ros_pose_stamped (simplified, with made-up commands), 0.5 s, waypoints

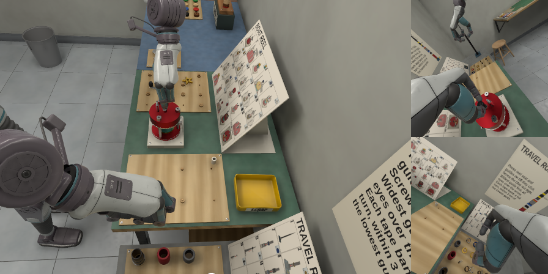R 572 -405 228, 1 0 -100, 100 -1 1, 10, tips 24 37 133, 26 79 135, 9 55 92. L 607 -4 155, 1 1 -100, -9 100 1, 3, tips 22 -42 153, 24 -76 155, 9 -55 79. Base. Camera 643 -603 728, 11 62 -78, 99 -7 8
right_pose: {position: {x: 0.5718, y: -0.4046, z: 0.2280}, orientation: {x: 0.711, y: 0.703, z: 0.002, w: 0.003}}
right_gripper: {position: 0.0100}
right_thumb: {thumb_x: 0.0242, thumb_y: 0.0367, thumb_z: 0.1327}
right_index: {index_x: 0.0260, index_y: 0.0794, index_z: 0.1351}
right_middle: {middle_x: 0.0090, middle_y: 0.0547, middle_z: 0.0923}
left_pose: {position: {x: 0.6071, y: -0.0036, z: 0.1550}, orientation: {x: -0.045, y: 0.999, z: 0.003, w: 0.003}}
left_gripper: {position: 0.0031}
left_thumb: {thumb_x: 0.0216, thumb_y: -0.0419, thumb_z: 0.1528}
left_index: {index_x: 0.0241, index_y: -0.0760, index_z: 0.1548}
left_middle: {middle_x: 0.0087, middle_y: -0.0549, middle_z: 0.0791}
base: {forward: 0.0000, left: 0.0000, turn_left: 0.000}

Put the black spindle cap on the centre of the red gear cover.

right_pose: {position: {x: 0.5720, y: -0.4043, z: 0.2286}, orientation: {x: 0.711, y: 0.703, z: 0.002, w: 0.003}}
right_gripper: {position: 0.0103}
right_thumb: {thumb_x: 0.0242, thumb_y: 0.0367, thumb_z: 0.1328}
right_index: {index_x: 0.0255, index_y: 0.0791, index_z: 0.1349}
right_middle: {middle_x: 0.0089, middle_y: 0.0547, middle_z: 0.0925}
left_pose: {position: {x: 0.6057, y: -0.0047, z: 0.1524}, orientation: {x: -0.043, y: 0.999, z: 0.000, w: -0.001}}
left_gripper: {position: 0.0000}
left_thumb: {thumb_x: 0.0223, thumb_y: -0.0524, thumb_z: 0.1498}
left_index: {index_x: 0.0256, index_y: -0.0655, index_z: 0.1519}
left_middle: {middle_x: 0.0087, middle_y: -0.0549, middle_z: 0.0790}
base: {forward: 0.0001, left: 0.0000, turn_left: 0.000}
